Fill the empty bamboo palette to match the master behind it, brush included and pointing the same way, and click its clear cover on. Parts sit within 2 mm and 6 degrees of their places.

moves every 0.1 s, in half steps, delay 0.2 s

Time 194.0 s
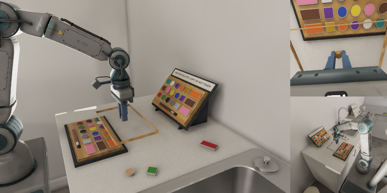C521 R472596438500600500457500590017e394501421

R429500481
R428506483499502503500
R432510486
R441516487
R453520488
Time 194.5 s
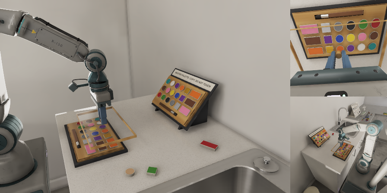C521 R454597434500600500458500591017e377499417

R470518491
R485516496
R494512499
R500510500
R500506500
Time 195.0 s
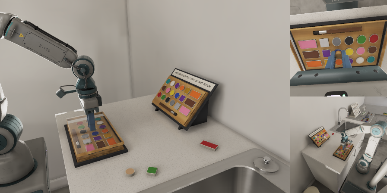C521 R446602432499600500458499591017e373499415

R500504500
hold
hold
hold
R498500501502500499500
R497504499
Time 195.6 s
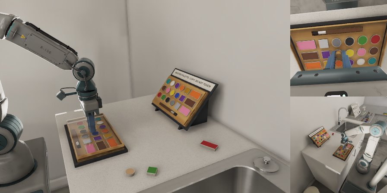C521 R446603432499600500458499591017e374499415

R497504499
R500504500
R500504500
R500504500
R500504500
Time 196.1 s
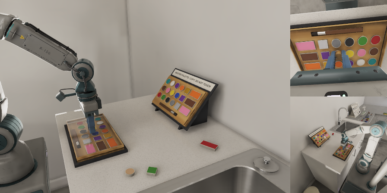C521 R446604432500600501458499591017e374499415

R497504499
R497504499
hold
hold
R500506500
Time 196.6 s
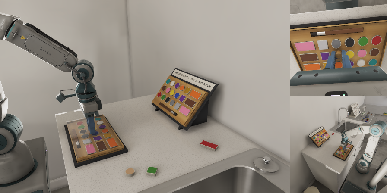C521 R446604432500600501458499591017e374498416

R500508500
R500510500
R498512501
R498514501
R498516501
R497516499500500500500
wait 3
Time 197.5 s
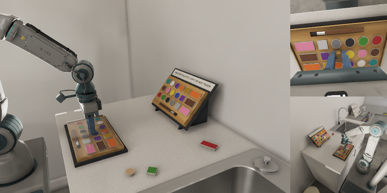C521 R446605432500600501458499591017e374498416

hold
R497512499
R497510499
R497506499
R498502501
R498500501
R498498501
R498496501
hold
R500494500
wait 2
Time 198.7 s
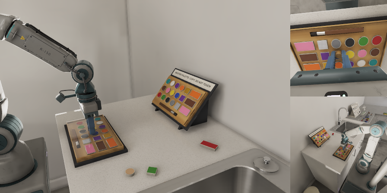C521 R446604432500600501458499591017e374499415

hold
R499498498
R499500498
R499502498
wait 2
R500502500500500500527
hold
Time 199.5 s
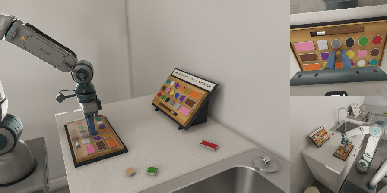C521 R446605432500600501458499591017e374498415

hold
hold
R500496500
R498486501
R500472500500500500506
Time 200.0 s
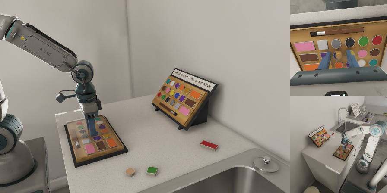C521 R446605432500600501458500591044e374499415

R499458498
R499442496500500500516
R496428493
R493416490500500500522
R493410486
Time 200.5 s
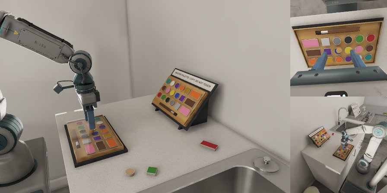C521 R445590431500600501458500591080e366499413

R493410483500500500522
R490416485
R489426488
R490438490
R493454490499500503500
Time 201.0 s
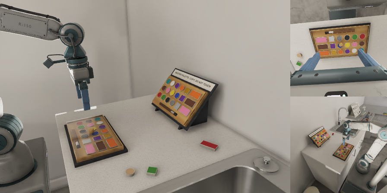C521 R443570428501600501458500591110e357500411

R496468493
R498482497
hold
hold
hold
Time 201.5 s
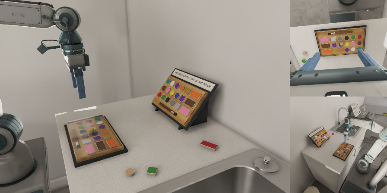C521 R442562426500600501458499591110e355500410

hold
hold
hold
hold
hold
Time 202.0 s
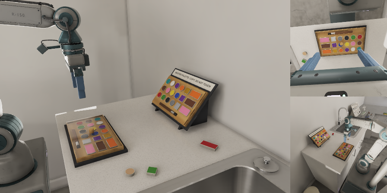C521 R442562426500600501458499591110e356500410

hold
hold
hold
hold
hold
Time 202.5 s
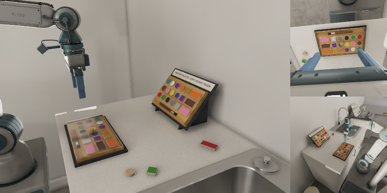C521 R442562426500600501458499591110e356500410

done
